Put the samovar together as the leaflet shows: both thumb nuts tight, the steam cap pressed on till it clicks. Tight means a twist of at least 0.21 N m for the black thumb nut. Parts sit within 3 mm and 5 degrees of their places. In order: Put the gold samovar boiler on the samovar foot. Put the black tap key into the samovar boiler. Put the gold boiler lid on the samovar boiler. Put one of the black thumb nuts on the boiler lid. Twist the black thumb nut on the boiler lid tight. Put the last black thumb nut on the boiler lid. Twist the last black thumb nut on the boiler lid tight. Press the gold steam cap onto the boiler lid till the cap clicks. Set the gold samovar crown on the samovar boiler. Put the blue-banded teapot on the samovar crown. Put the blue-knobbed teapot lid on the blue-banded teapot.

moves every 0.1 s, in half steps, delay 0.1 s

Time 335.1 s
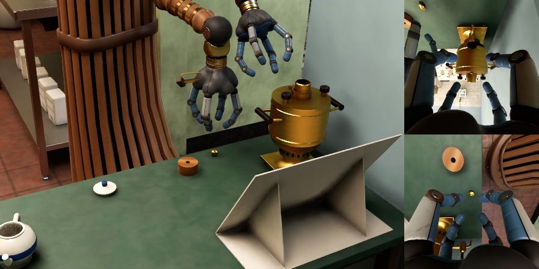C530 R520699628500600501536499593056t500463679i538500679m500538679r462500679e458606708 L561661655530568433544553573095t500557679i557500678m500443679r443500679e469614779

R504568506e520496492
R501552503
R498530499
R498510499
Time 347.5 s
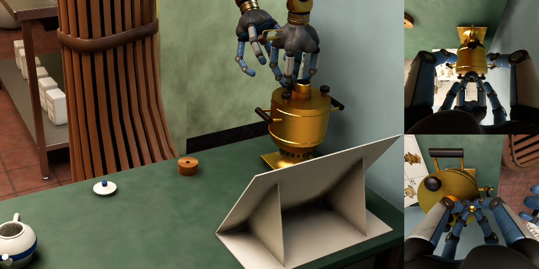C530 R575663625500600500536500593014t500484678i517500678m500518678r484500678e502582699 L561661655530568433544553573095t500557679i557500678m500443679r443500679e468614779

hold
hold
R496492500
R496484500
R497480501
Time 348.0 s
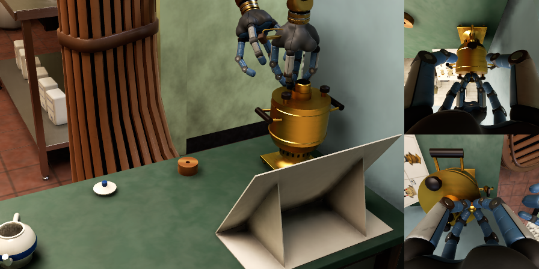C530 R575662625500600500536500593014t500484678i517500678m500518678r484500678e502582699 L561661655530568433544553573095t500557679i557500678m500443679r443500679e468614779

R499482502
hold
hold
R496498498
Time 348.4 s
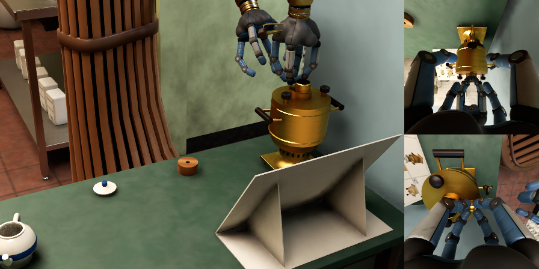C530 R575659625500600500536500593014t500484678i517500678m500518678r484500678e502581700 L561661655530568433544553573095t500557679i557500678m500443679r443500679e468614779

hold
hold
R497506501t500523484m499466476r533499476
R497512501
R496516500
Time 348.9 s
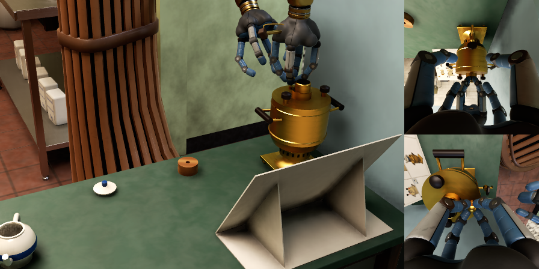C530 R575659625500600500536500593014t500484678i517500678m500518678r484500678e502581700 L561661655530568433544553573095t500557679i557500678m500443679r443500679e468614779

R496516500
R496510498
hold
hold
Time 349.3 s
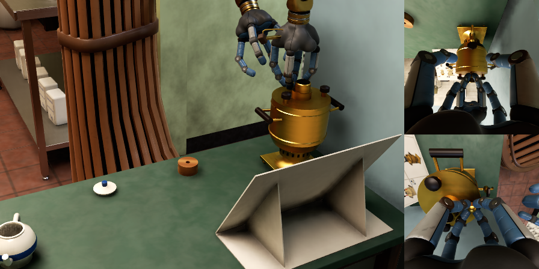C530 R575663625500600500536500593014t500484678i517500678m500518678r484500678e502582699 L561661655530568433544553573095t500557679i557500678m500443679r443500679e468614779

R496502500
R496508500e504496497
R496512498
R496512498
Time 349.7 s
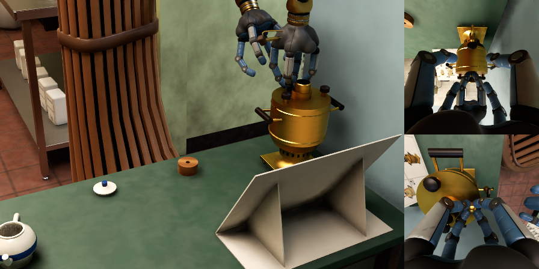C530 R575663625500600500536500593014t500484678i517500678m500518678r484500678e502582699 L561661655530568433544553573095t500557679i557500678m500443679r443500679e468614779

R496516500
R496518498
R496520498
hold
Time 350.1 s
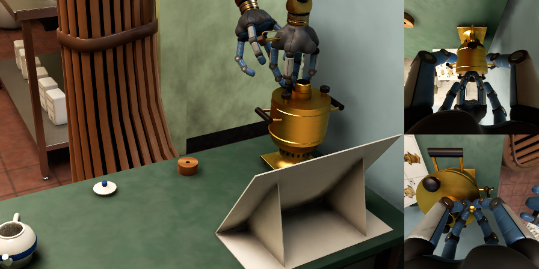C530 R575664625500600500536500593014t500484678i517500678m500518678r484500678e502582698 L560661655530568433544553573095t500557679i557500678m500443679r443500679e469613779

hold
R495518497
R495516497
R495512497
R495508497
R496504498
R496500498
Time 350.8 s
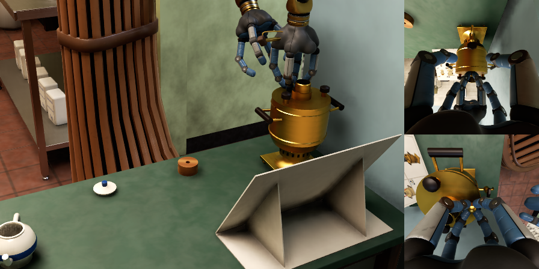C530 R575664625500600500536500593014t500484678i517500678m500518678r484500678e502582698 L561661655530568433544553573095t500557679i557500678m500443679r443500679e469614779

R496496498
hold
R497496496
hold
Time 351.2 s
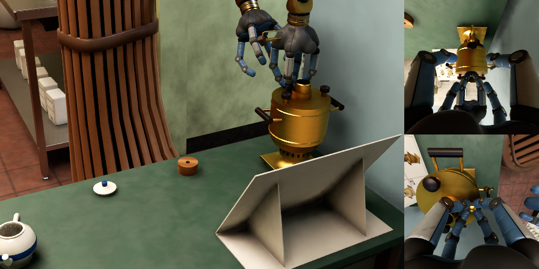C530 R575664625500600500536500593014t500484678i517500678m500518678r484500678e502582699 L561661655530568433544553573095t500557679i557500678m500443679r443500679e469614779

R496496498
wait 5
Rt500512493i482500489m500482489r518500489
Rt500501500i499500500m500499500r501500500
Rt500499500i501500500m500501500r499500500
Rt500499500i501500500m500501500r499500500
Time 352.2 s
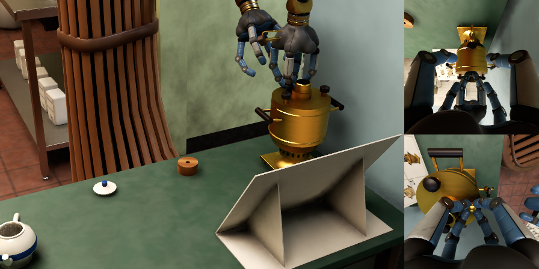C530 R574664625500600500536500593016t500483678i518501679m500519679r483500678e501582699 L561661655530568433544553573095t500557679i557500678m500443679r443500679e468614779

Rt500498499i501500499m500501499r499500499
Rt500497499i502500499m500501499r498500499
Rt500495500i505499499m500504499r494500500
Rt500495501i505499500m500505500
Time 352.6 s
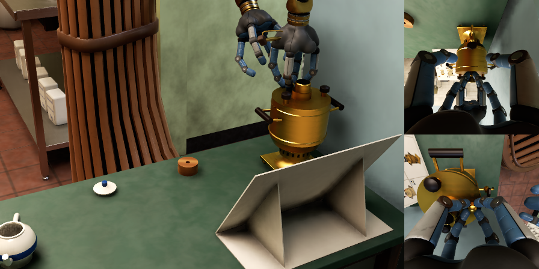C530 R575663625500600500536500593021t500481678i521501678m500522679r481500678e502582698 L561661655530568433544553573095t500557679i557500678m500443679r443500679e468614779

Ri503499501m500503500
R497498501i501500501
Rt500499500m500499500
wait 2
R497484501
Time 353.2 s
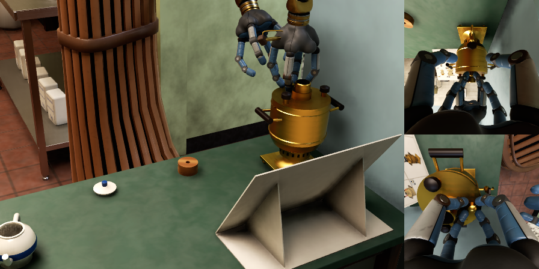C530 R575663625500600500536500593030t500476679i525500679m500525678r475500679e502582698 L561661655530568433544553573095t500557679i557500678m500443679r443500679e468614779

R496468500
R495454502e510484511
R492444503e513480515
R490440497e511482510
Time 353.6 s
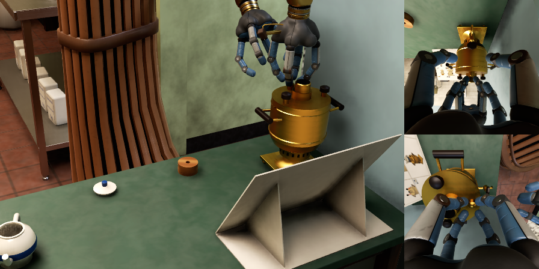C530 R574657625500600500536500593029t500475679i525500679m500524678r475500679e502580700 L561661655530568433544553573095t500557679i557500678m500443679r443500679e468614779

R486444491e512486503
R486456489e511488501
R487470489
R492484494
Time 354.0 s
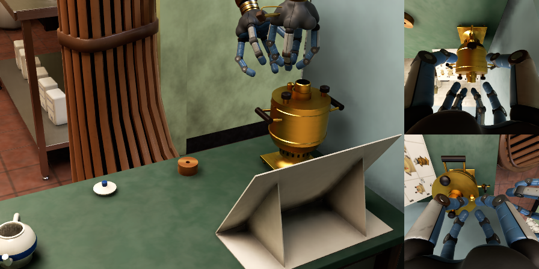C530 R572646624500600500536500593029t500475679i525500679m500524678r475500679e504578703 L561661655530568433544553573095t500557679i557500678m500443679r443500679e468614779

R495494497
hold
hold
hold
L497498501 B500499501
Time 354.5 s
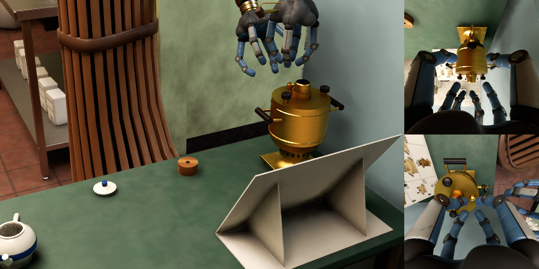C530 R571644623500600500536500593029t500475679i525500679m500524678r475500679e504577703 L561661655530568433544553573095t500557679i557500678m500443679r443500679e468614779

B501498501
L498500504 B501496501
L500500504 B501495502
L499498506500502500500 B501494503
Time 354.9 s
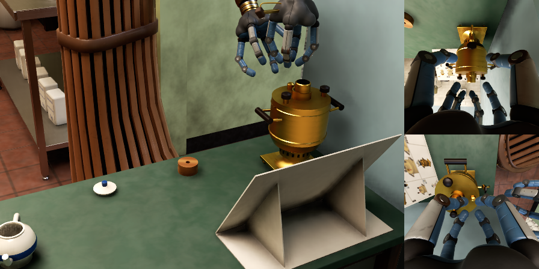C530 R571644622500600500536500593029t500475679i525500679m500524678r475500679e504577702 L561661655530568433544553573095t500557679i557500678m500443679r443500679e468614778

L499498506 B502494503
L500498509501502498500 B502493504
L502498510 B503491505
L502498510500502500500 B503490505
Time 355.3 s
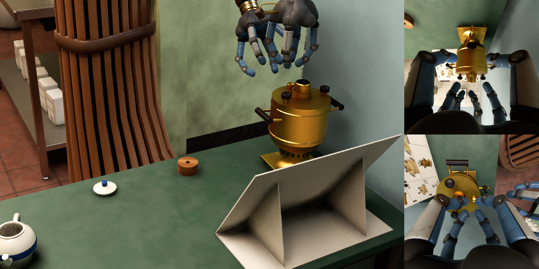C530 R571644621500600500534500594029t500475679i525500679m500524678r475500679e503577700 L561661656530568433544552573095t500557679i557500678m500443679r443500679e466613777

L502500510 B503490505
L503500513500502500500 B503489505
L502498514500504500500 B503487506
L503498513 B503487507
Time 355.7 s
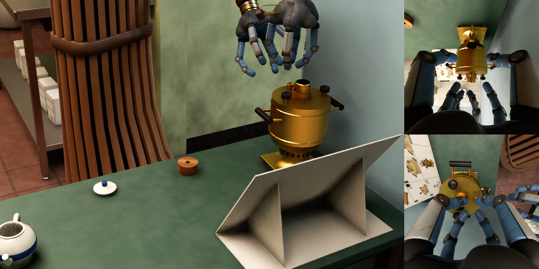C530 R571644618500600500533500594029t500475679i525500679m500524678r475500679e501577696 L561661655530568433544553573095t500557679i557500678m500443679r443500679e463613774

L502498513500502500500 B504487507
L501500514500502500500 B504486507
L503500515500502500500 B504485507
L503498515500504500500 B504485507
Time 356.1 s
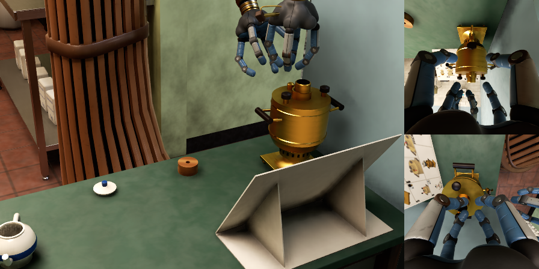C530 R570644615500600500531500595029t500475679i525500679m500524678r475500679e499577692 L561661655530568433544553573095t500557679i557500678m500443679r443500679e460613770

L502498517 B504484507
L504500518500504500500 B504484508
L504498518 B505484508
L505498519501502498500 B505484508
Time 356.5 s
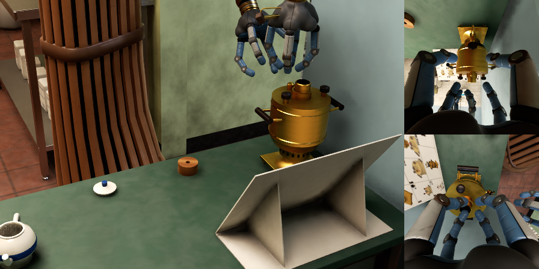C530 R570644612500600500529500596029t500475679i525500679m500524678r475500679e497577687 L560661655530568433544553573095t500557679i557500678m500443679r443500679e456613765

L504500516500504500500 B504484508
L504500516500504500500 B504484508
L504498516 B505484508
L504498516500502500500 B505484508
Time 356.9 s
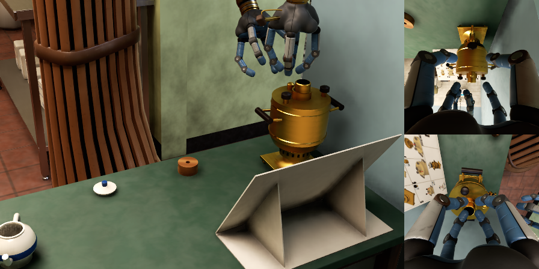C530 R569644608500600500526500596029t500475679i525500679m500524678r475500679e495577681 L560661655530568433544553573095t500557679i557500678m500443679r443500679e452613760

L503498514500504500500 B504484508
L504498517 B504484508
L504498517500502500500 B504485507
L502498516500504500500 B504486507
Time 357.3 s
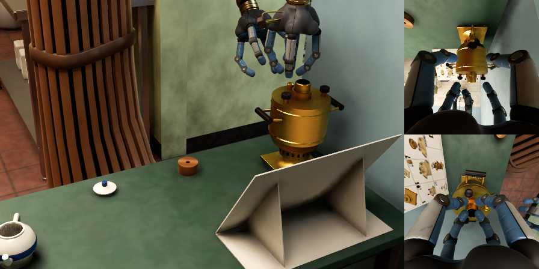C530 R569644604500600500524500597029t500475679i525500679m500524678r475500679e493577676 L560661655530568433544553573095t500557679i557500678m500443679r443500679e448612754

L503498514 B504486507
L503500514500502500500 B503487506
L504500512501502498500 B503488506
L501498513501502498500 B503488506
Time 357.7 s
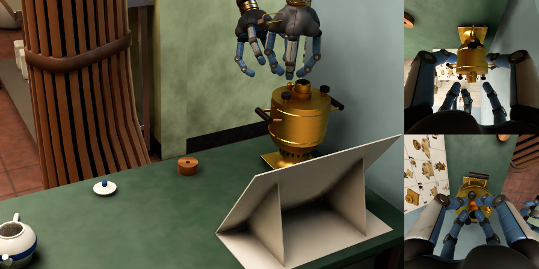C530 R569644601500600500522500598029t500475679i525500679m500524678r475500679e491577671 L560661655530568433544553573095t500557679i557500678m500443679r443500679e446612749

L501498513500502500500 B503489506
L500498510500502500500 B503490505
L502498508500502500500e504504491 B503491504
L500500507500502500500 B502492504
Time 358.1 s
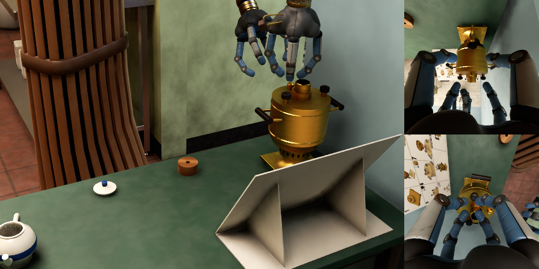C530 R569644599500600500520500598029t500475679i525500679m500524678r475500679e490577667 L560661655530568433544552573095t500557679i557500678m500443679r443500679e444612745

L501498506500502500500 B502493503
L498498506 B501494503
L499498504 B501495503
L499500504 B501496502
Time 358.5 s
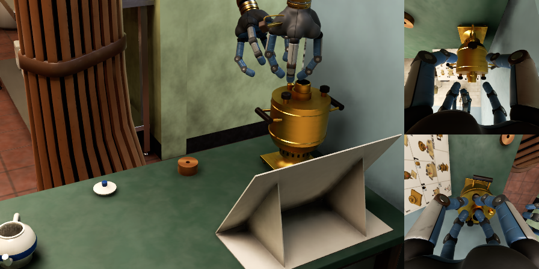C530 R569644597500600500519500598029t500475679i525500679m500524678r475500679e489577665 L560661655530568433544553573095t500557679i557500678m500443679r443500679e442613741

hold
L497498500 B500499500
hold
hold
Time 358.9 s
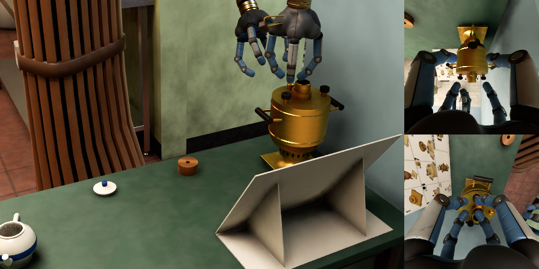C530 R569644597500600500519500598029t500475679i525500679m500524678r475500679e489577664 L560661655530568433544553573095t500557679i557500678m500443679r443500679e442613740

hold
R487498488500508500500t500498500i502500500m500502500r498500500
R473498476500516500500t500492500i507500500m500508500r492500500
R458500465500526500500t500487500i513500500m500513500r487500500
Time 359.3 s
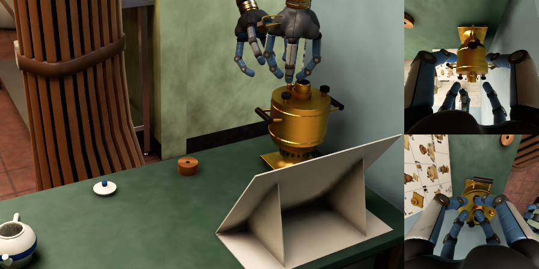C530 R567644595500600500523500597032t500474679i526500679m500525678r474500679e489577664 L560661655530568433544553573095t500557679i557500678m500443679r443500679e441613740

R448502455500532500500t500484500i516500500m500517500r484500500e497502500
R446502452500534500500t500483500i518500500m500518500r482500500
R446502452500536500500t500483500i518500500m500518500r482500500
R443502452500536500500t500483500i519500500m500518500r482500500
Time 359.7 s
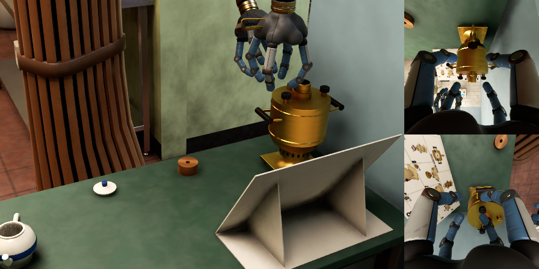C530 R557644586500600500546500589072t500454679i545500679m500545678r455500678e488578664 L560661655530568433544553573095t500557679i557500678m500443679r443500679e441613740

R442502454500536500500t500483500i518500500m500518500r482500500e503500495
R442504454500536503500t500483500i518500500m500518500r482500500e509496494
R445504453500534503500t500486500i516500500m500516500r484500500e510498490
R448502453499534502500e509498487
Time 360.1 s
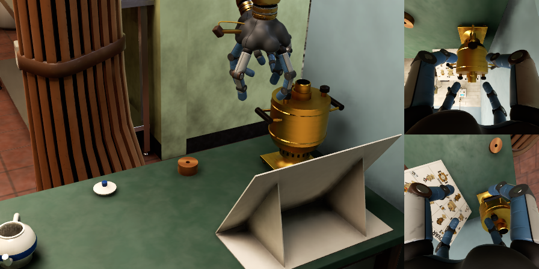C530 R545645576500600500569499573116t500431679i567500679m500567678r433500679e488579663 L560661655530568433544553573095t500557679i557500678m500443679r443500679e441613740

R448500453500536500500i505500500e512498487
R445500453500536500500e513498485
R443498452499536502500e514496483
R445498450499534502500e515494479
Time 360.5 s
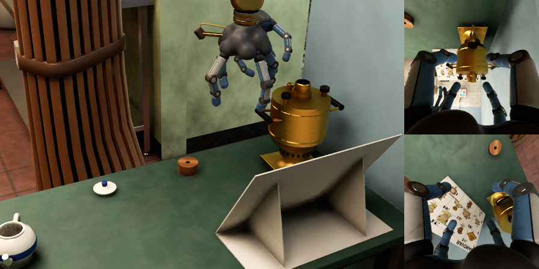C530 R534645565501600500586499551129t500426679i574500679m500574678r426500679e490579660 L560661655530568433544553573095t500557679i557500678m500443679r443500679e441613740

R445498450500534500500e517496476
R446498452500536500500e519496474
R445500453499536502500e520496472
R445500453499534502500
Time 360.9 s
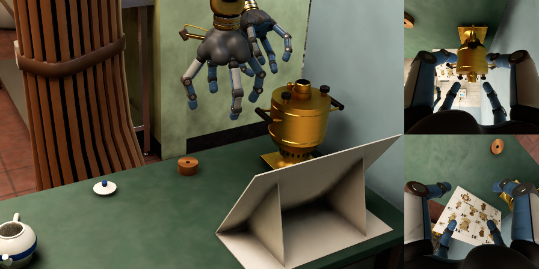C530 R522645555500600500597499526129t500426679i574500679m500574678r426500679e494578655 L560661655530568433544553573095t500557679i557500678m500443679r443500679e441613740

R447502454500534500500
R446502452500536500500
R446500449500536500500e522494459
R446502452500534500500e523492457
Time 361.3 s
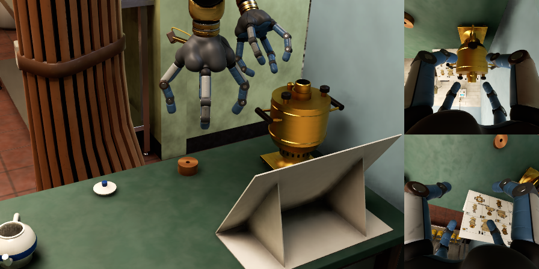C530 R510646544500600500600500499129t500426679i574500679m500574678r426500679e497577648 L560661655530568433544553573095t500557679i557500678m500443679r443500679e441613740

R446506452499534502500e520494455
R447508450499536502500
R447512450500536500500
R446516452500534500500
